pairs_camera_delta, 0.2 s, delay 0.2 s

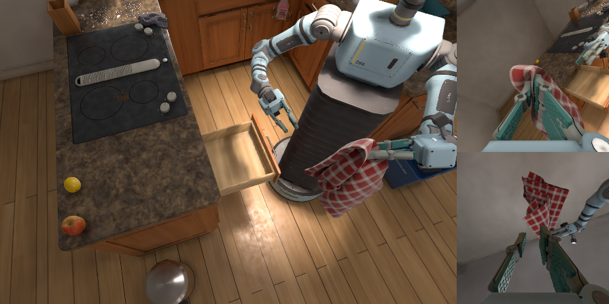R 203 -92 839, 36 75 -56, 85 -50 -13, 25. L 343 3 595, -94 5 33, 28 -40 87, 3. Camera 1970, 0 -44 -90

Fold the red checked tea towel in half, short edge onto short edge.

R: position x=+0 y=+0 z=+0 | L: position x=-11 y=+7 z=+6 rotation rx=-15.9 ry=+1.8 rz=+0.4 grip=-3
